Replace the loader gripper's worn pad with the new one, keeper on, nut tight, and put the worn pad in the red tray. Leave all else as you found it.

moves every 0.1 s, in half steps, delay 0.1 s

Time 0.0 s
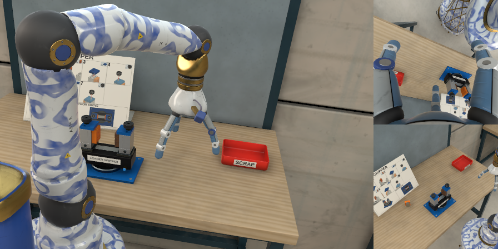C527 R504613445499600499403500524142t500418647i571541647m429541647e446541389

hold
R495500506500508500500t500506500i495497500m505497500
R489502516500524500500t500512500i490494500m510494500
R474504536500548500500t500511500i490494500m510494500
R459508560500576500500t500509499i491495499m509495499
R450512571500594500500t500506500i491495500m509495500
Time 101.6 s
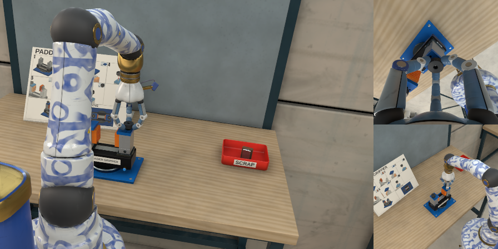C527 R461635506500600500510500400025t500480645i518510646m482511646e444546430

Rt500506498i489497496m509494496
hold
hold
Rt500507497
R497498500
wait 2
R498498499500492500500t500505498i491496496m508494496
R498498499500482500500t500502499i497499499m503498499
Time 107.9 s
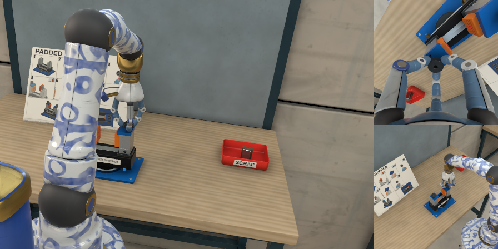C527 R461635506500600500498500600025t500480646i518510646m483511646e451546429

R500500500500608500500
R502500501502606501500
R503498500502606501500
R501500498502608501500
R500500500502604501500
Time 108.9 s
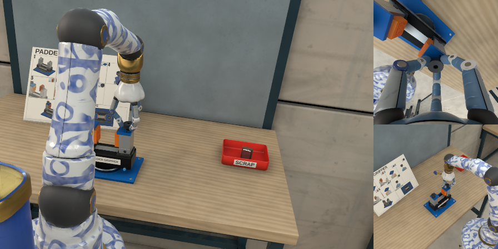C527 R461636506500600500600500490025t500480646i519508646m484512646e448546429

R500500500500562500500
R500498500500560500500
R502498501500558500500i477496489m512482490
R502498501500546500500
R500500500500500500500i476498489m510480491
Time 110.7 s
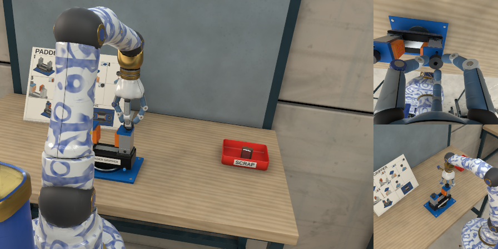C527 R461631505500600500586500449035t500474646i524510646m480516646e447545428

R498440469t500482500i514511500m482506500
R493424449t500482500i516511500m482508500
R492420438
R491426437
R493446449m497501500
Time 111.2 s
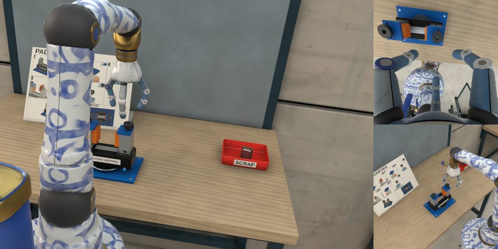C527 R459612493500600501586501449080t500452646i542524647m459525646e447541412

R496470468
R497488485
hold
hold
hold
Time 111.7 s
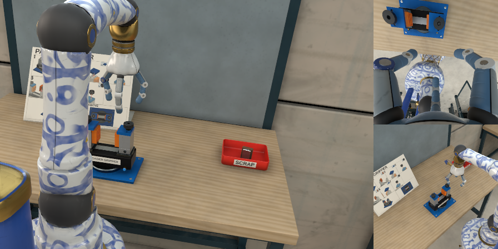C527 R458608489500600500586500449082t500451646i543524646m458525646e447541407

hold
hold
hold
hold
hold
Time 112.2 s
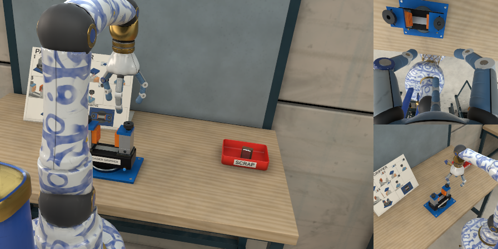C527 R458608489500600500586500449082t500451646i543524646m458525646e447541407

hold
hold
hold
hold
hold
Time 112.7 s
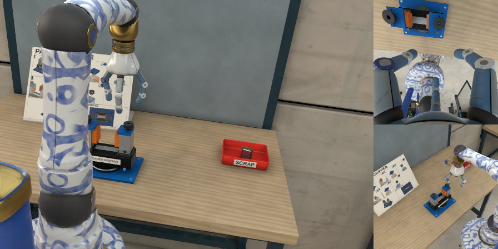C527 R458608489500600500586500449082t500451646i543524646m458525646e447541407

done
